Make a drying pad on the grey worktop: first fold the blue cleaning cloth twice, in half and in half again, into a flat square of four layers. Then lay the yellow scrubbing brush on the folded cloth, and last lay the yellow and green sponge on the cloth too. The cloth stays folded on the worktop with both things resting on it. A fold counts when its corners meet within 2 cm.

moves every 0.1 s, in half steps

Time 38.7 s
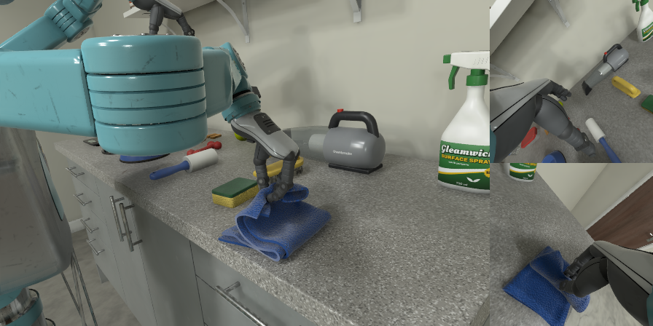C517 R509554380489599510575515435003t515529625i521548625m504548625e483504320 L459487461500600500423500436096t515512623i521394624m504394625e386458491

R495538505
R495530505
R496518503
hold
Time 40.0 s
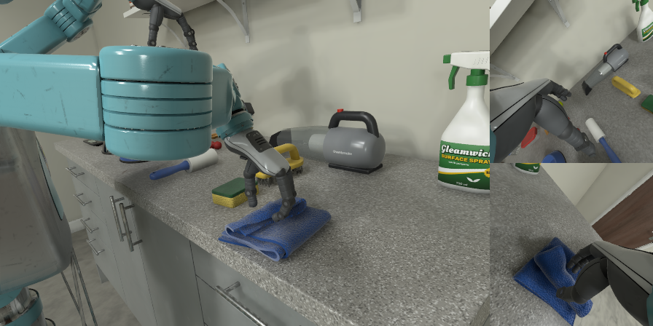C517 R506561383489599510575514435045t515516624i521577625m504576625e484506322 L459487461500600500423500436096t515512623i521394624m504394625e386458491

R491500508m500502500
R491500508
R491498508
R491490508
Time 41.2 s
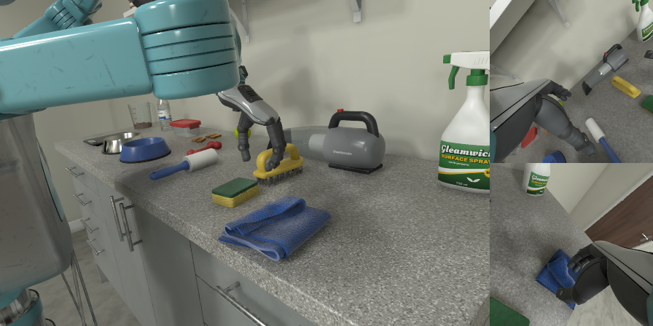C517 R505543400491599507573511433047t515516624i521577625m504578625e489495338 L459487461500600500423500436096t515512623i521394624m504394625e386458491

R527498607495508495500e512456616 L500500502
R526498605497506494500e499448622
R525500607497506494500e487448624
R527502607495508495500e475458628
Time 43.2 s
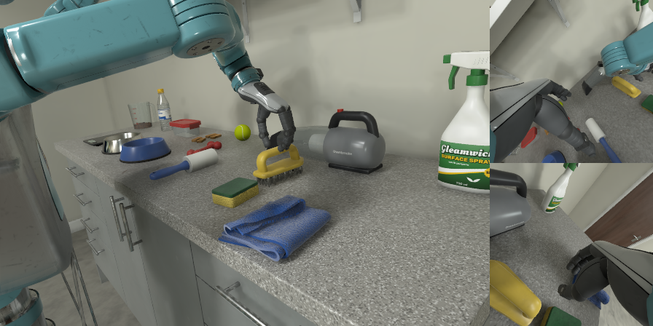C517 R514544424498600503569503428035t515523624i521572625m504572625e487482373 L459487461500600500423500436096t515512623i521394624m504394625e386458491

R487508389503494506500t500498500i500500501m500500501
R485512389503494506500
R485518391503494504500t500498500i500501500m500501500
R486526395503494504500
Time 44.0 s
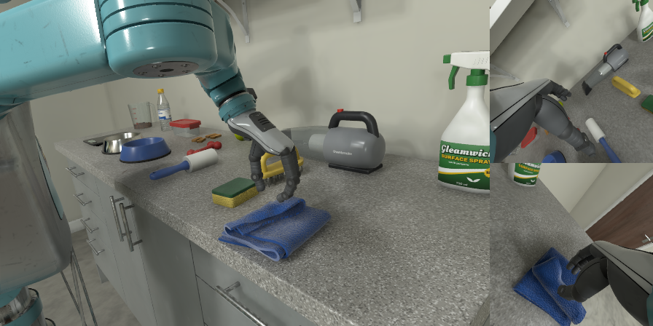C517 R509554383493599507575510435036t515521624i521573625m504572625e486489327 L459487461500600500423500436096t515512623i521394624m504394625e386458491

R495512472500498502500
R500504490
hold
hold
hold
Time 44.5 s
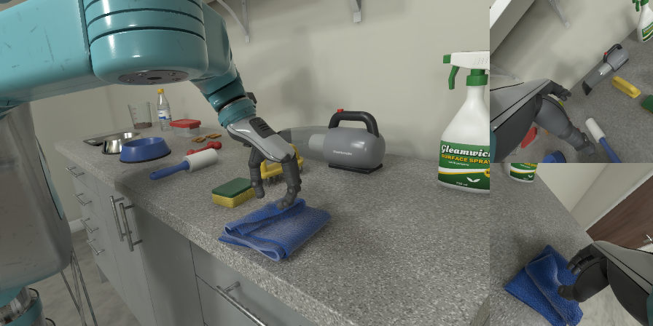C517 R509555380492599507575511435036t515521624i521573625m504572625e484490323 L459487461500600500423500436096t515512623i521394624m504394625e386458491

R494516501495500493500
R488534500490500488500
R488538500490500490500e512504522
R494530499e507502515
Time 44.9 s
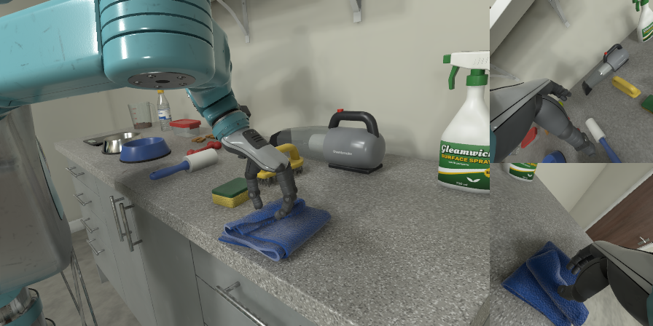C517 R507560380498600502576503435036t515521624i521573625m504572625e486491326 L459487461500600500423500436096t515512623i521394624m504394625e386458491

R498522500
R500518500
R500514498
hold
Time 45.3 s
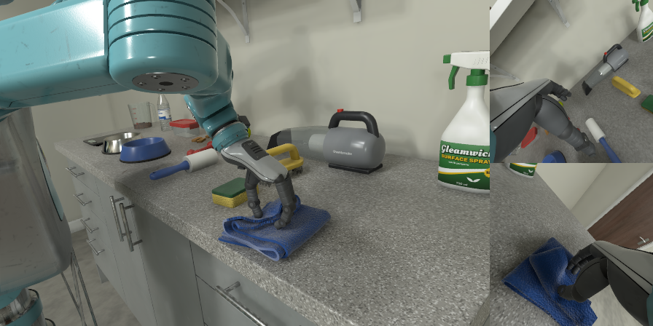C517 R507564380499600502576502435036t515522624i521573625m504572625e486492327 L459487461500600500423500436096t515512623i521394624m504394625e386458491

hold
hold
hold
R498500502t500502500i500497500m500497500
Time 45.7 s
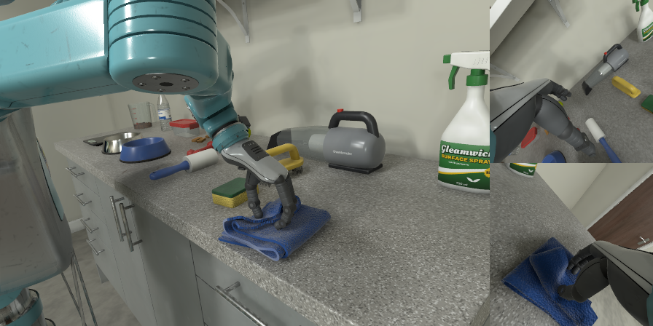C517 R507564380498600502576502435036t515522624i521573625m504572625e486492327 L459487461500600500423500436096t515512623i521394624m504394625e386458491

R496500503t500504500i500495500m500495500
R496500503t500504500m500495500
R496502503t500504500i500495500m500495500
R497502505t500503500i500495500m500495500
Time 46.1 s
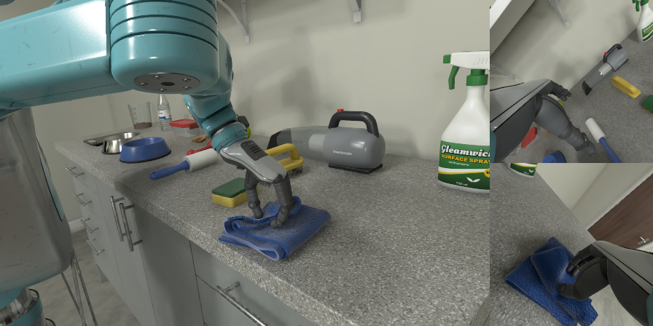C517 R506564380498600502576502435027t515525624i521567625m504567625e486492328 L459487461500600500423500436096t515512623i521394624m504394625e386458491

R497500505t500503500i500495500m500495500
R496500503t500504500i500495500m500495500
R496500503i500495500m500495500
R496500503t500504500i500495500m500495500
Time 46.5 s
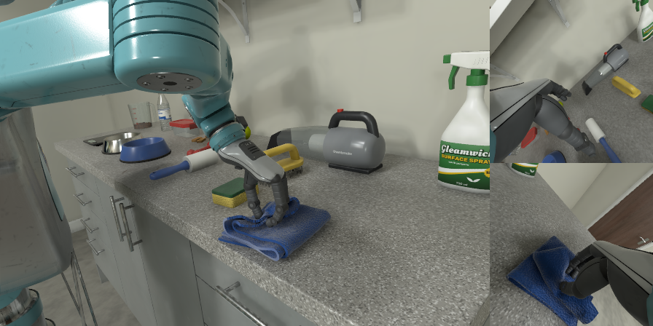C517 R505564381498600501576502435017t515529624i521561626m504561626e487492329 L459487461500600500423500436096t515512623i521394624m504394625e386458491

R497500505t500504500i500494500m500494500
R497502505t500504500i500494500m500494500
R496502503t500504500i500494499m500494499
R496500503t500504500i500493499m500494499
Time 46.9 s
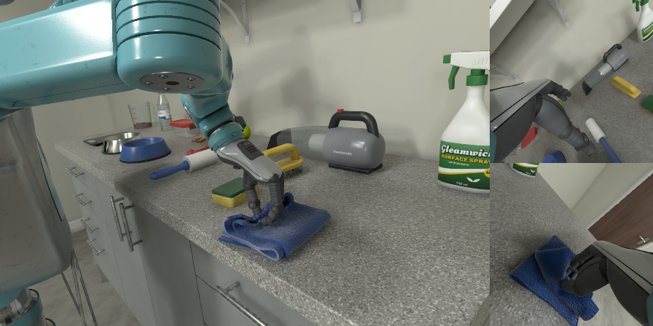C517 R505564382498600501576502435007t515533624i521555626m504554626e487492329 L459487461500600500423500436096t515512623i521394624m504394625e386458491

R496500503t500505500i500494499m500494499
R497500505t500506500i500494499m500494499
Rt500502499i499494498m500494499
R498500502t500506498i499496498m500497498
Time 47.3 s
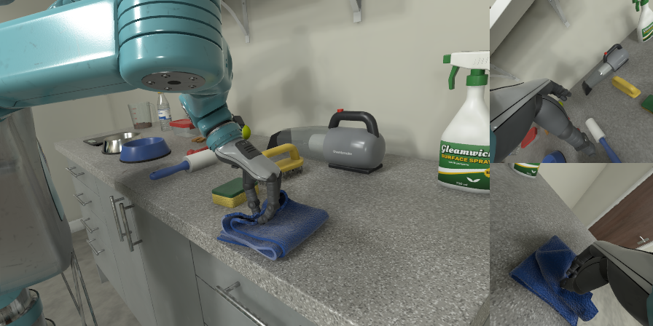C517 R504564383498600501576502435004t515533625i522552626m504551627e487492330 L459487461500600500423500436096t515512623i521394624m504394625e386458491

Rt500511497i499493498m500495498
hold
R500502500m501496498
Rt500511497m501495497
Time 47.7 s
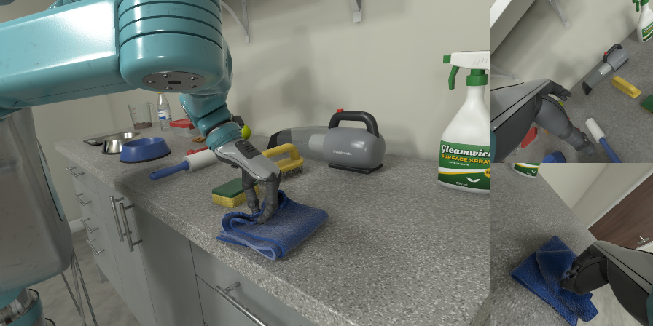C517 R504564383498600501576502435002t515534625i522551626m504551627e487492330 L459487461500600500423500436096t515512623i521394624m504394625e386458491

hold
R500496500t501513496i499492497
R504478497502500502500t501515496i499491497m500494497
R508458497503500504500
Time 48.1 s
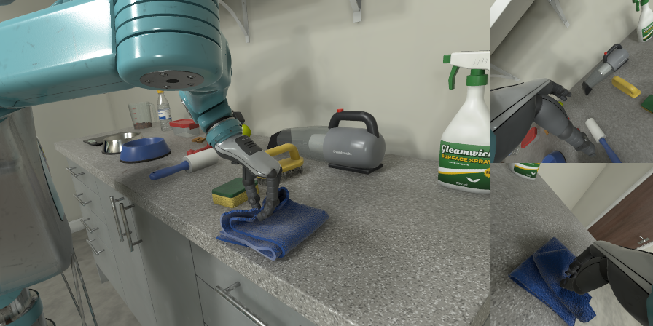C517 R504561382498600502576503435001t515535625i522551626m503551626e487491329 L459487461500600500423500436096t515512623i521394624m504394625e386458491

R507452495503500506500
R508456497505500505500
R504474497t501515495i498490496
R502490500
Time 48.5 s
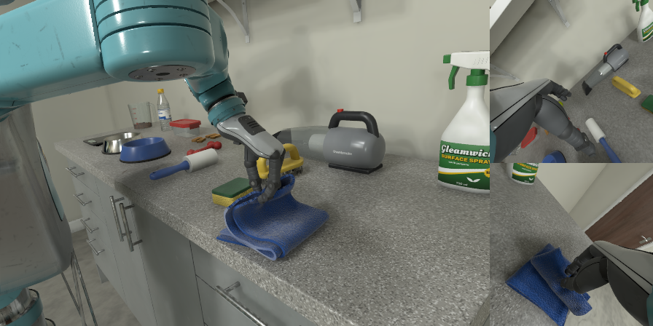C517 R505554382495600505575507435001t515535625i521551626m503551626e485489325 L459487461500600500423500436096t515512623i521394624m504394625e386458491

hold
hold
hold
hold
hold
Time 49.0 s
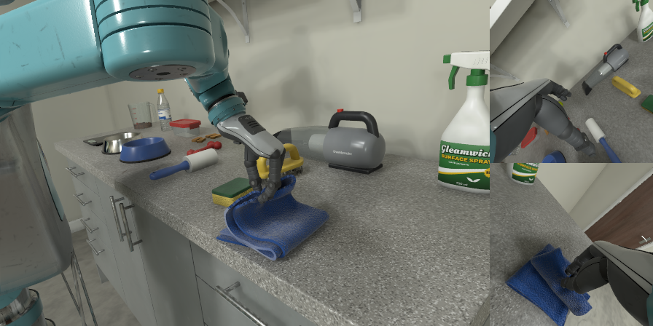C517 R505554382495600505575507435001t515535625i521552626m503551626e485489325 L459487461500600500423500436096t515512623i521394624m504394625e386458491

R507474495
R514448489e491480483 Le500500500
R523438482
R530444473
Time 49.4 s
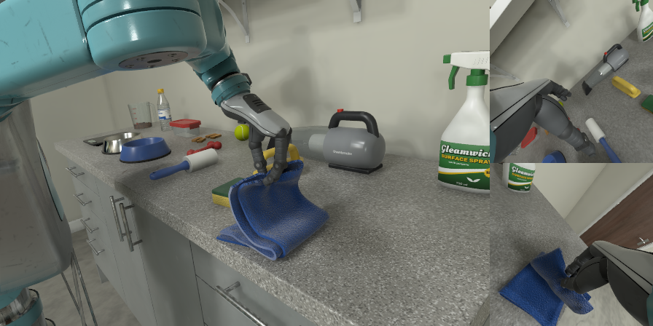C517 R509544379495600505575507435001t515535625i521552626m503551626e484486322 L459487461500600500423500436096t515512623i521394624m504394625e386458491

R539456465
R548468459
R551480455
R553492454498500498500
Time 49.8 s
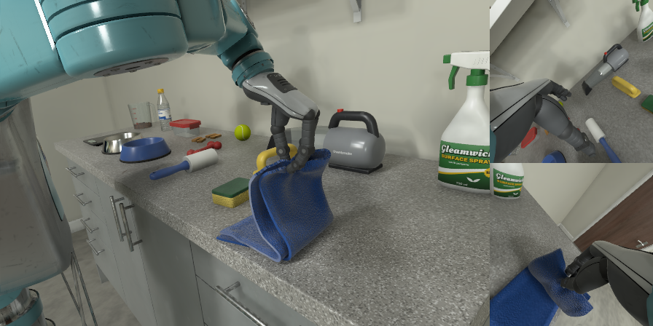C517 R519538370495600505575507435001t515535625i521552626m503551626e480487316 L459487461500600500423500436096t515512623i521394624m504394625e386458491

R553502454
R551512455
R549522455500500498500
R547530457
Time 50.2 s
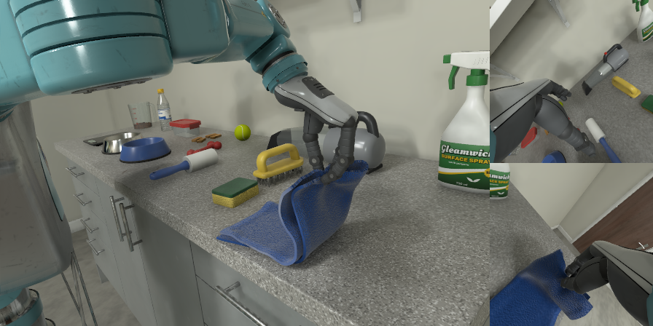C517 R530541361495600504575506435001t515535625i521552626m503551626e478490312 L459487461500600500423500436096t515512623i521394624m504394625e386458491

R542530462
R533526470
R520516484
hold
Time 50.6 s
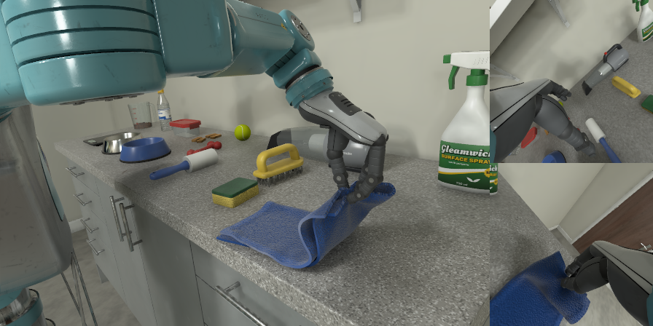C517 R536545356495600504575506435001t515535625i521552626m503551626e477492310 L459487461500600500423500436096t515512623i521394624m504394625e386458491

R500500500
hold
hold
hold
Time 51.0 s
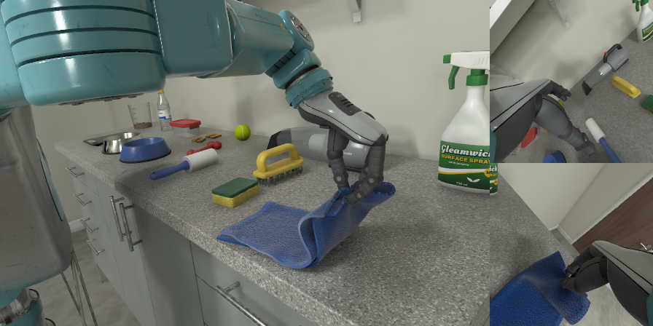C517 R536545356496600504576506435001t515535625i521552626m503551626e477492310 L459487461500600500423500436096t515512623i521394624m504394625e386458491

hold
hold
hold
R481492518e505492503
R461484535502500502500e503488508
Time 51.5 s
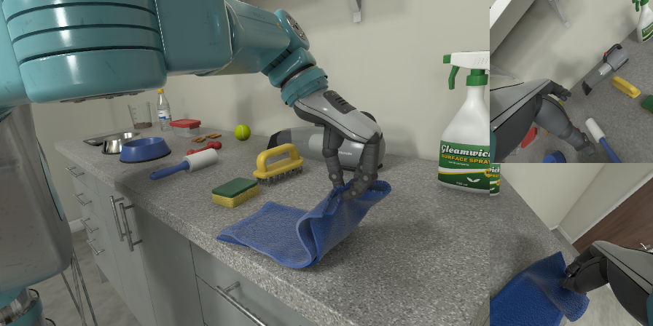C517 R533544358496600504576506435001t515535625i521552626m503551626e477492310 L459487461500600500423500436096t515512623i521394624m504394625e386458491

R451482543503500504500e506488511
R449490545503500504500e506490513
R449498545503500504500e507492517
R449506545503500506500e509488519
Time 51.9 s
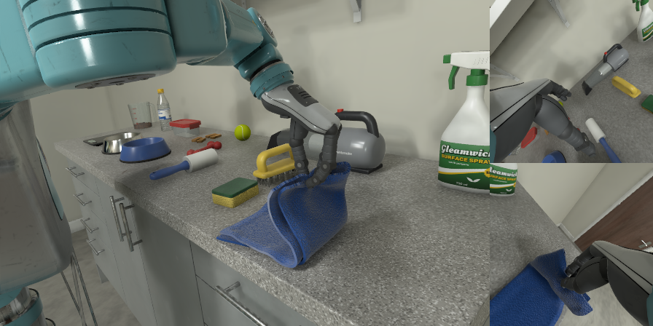C517 R522543367493600506575509435001t515535625i521552626m503551626e479490313 L459487461500600500423500436096t515512623i521394624m504394625e386458491

R449516545503500506500e514494520
R453522543505500505500e512496520
R459528535505500505500
R468526528
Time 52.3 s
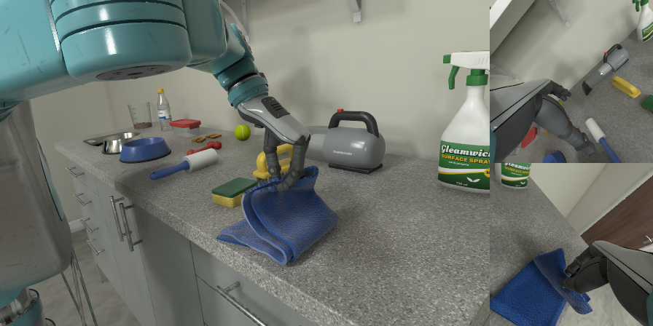C517 R513547376490599509575513435001t515535625i521551626m503551626e481488317 L459487461500600500423500436096t515512623i521394624m504394625e386458491

R482516515
R495504505500500502500
R500500500
hold
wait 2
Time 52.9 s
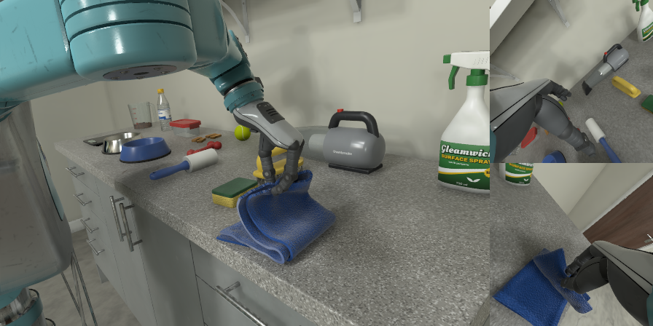C517 R511549377489599509575514435001t515535625i521551626m503551626e482489319 L459487461500600500423500436096t515512623i521394624m504394625e386458491

hold
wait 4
R482506515495500495500
R466514528490500488500
R459520535485500482500
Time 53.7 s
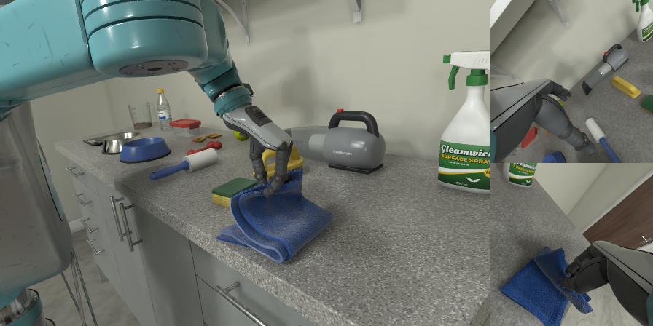C517 R507551381495600504575506435001t515535625i521552626m503551626e484488323 L459487461500600500423500436096t515512623i521394624m504394625e386458491

R463524535484500480500
R467532532482500479500
R468538528480500479500e524504591
R472538525480500479500m501493497e520508590
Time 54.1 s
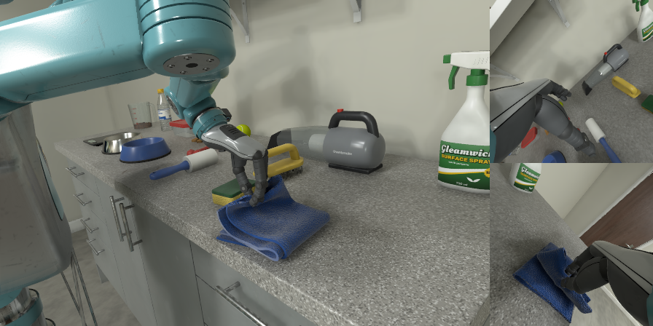C517 R500557386511599490575486435001t515536625i521552626m503551626e489488339 L459487461500600500423500436096t515512623i521394624m504394625e386458491

R477534520482500481500t501514496
R486522511490500488500
hold
R500500500
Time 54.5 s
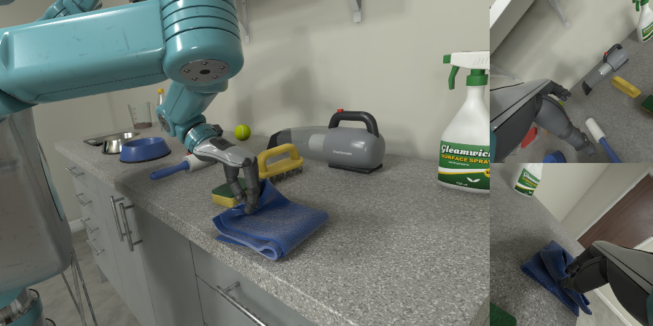C517 R498561388519597484573476437000t515536625i521552626m503551627e491491350 L459487461500600500423500436096t515512623i521394624m504394625e386458491

hold
hold
hold
hold
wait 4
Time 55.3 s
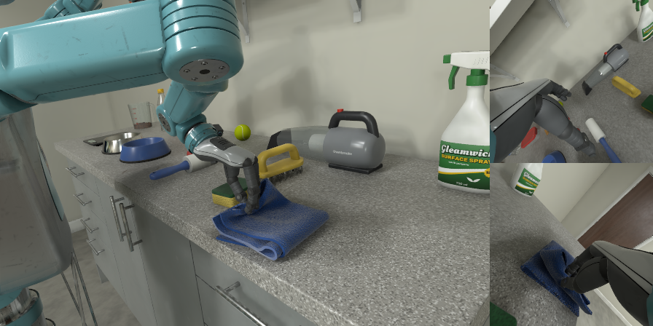C517 R498561388518597485573476437000t515536625i521552626m503551627e491491350 L459487461500600500423500436096t515512623i521394624m504394625e386458491

R512476488505500507500
R525452478513500514500
R533440470518500519500
R535442468518500519500
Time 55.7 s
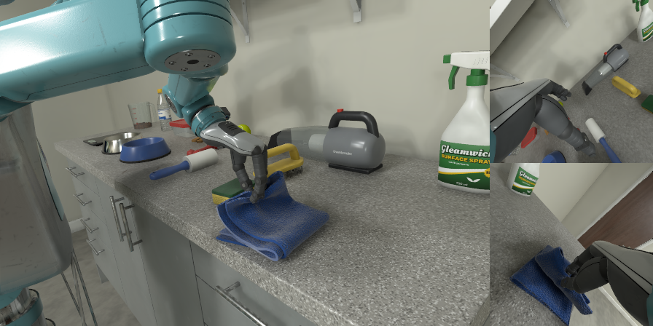C517 R502553385510599492575488435000t515536625i521552626m503551627e489487337 L459487461500600500423500436096t515512623i521394624m504394625e386458491

R539444467513500516500
R541450465511500514500
R544456460510500512500
R547462457510500510500
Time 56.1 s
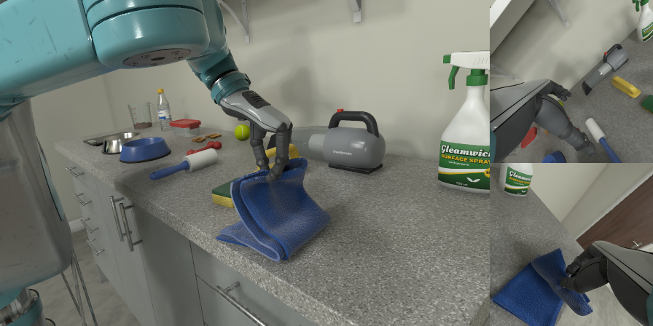C517 R511542378498600501576502435000t515535625i521552626m503550627e483486322 L459487461500600500423500436096t515512623i521394624m504394625e386458491

R551472455e476500457
R553482454502500502500
R555492454
R555504452498500498500
